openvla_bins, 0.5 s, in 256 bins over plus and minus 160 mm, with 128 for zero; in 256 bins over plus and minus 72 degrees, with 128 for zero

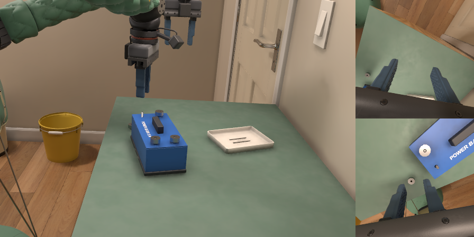R -87 -71 953, -7 93 37, -20 36 -91, 32. L 3 -234 1147, -7 92 38, 96 -4 29, 60. Camera 416, 7 -92 -38

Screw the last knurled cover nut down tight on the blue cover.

113 130 141 131 95 115 74 128 128 128 128 128 128 139
